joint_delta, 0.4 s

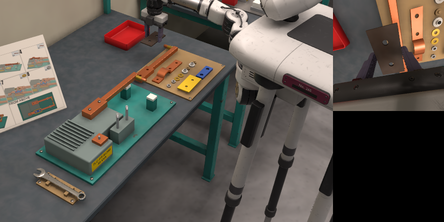R joints 48 99 -87 68 -82 96 -79, 850 -148 989, 1 1 -100, -99 -17 -1, 57. Torso joints 623. Base. Camera -381 1174 2044, 50 -59 -63, -73 -68 5

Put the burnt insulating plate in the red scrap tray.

R499500500499500500500490 B571484500
